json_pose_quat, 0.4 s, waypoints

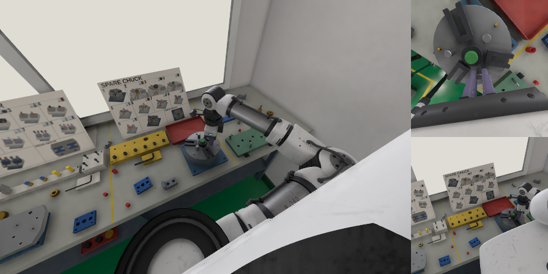R 591 -235 957, 0 0 -100, 80 -60 0, 12. Base. Head -26 49. Camera 240 -34 1441, 60 -29 -75, -44 -90 0
{"arm": {"position": [0.591, -0.235, 0.957], "rotation": [0.000, 0.896, 0.445, -0.001], "gripper": 0.012}, "base": [0.000, 0.000, 0.000], "head": [-0.450, 0.849]}

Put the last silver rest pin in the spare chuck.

{"arm": {"position": [0.591, -0.235, 0.958], "gripper": 0.025}}
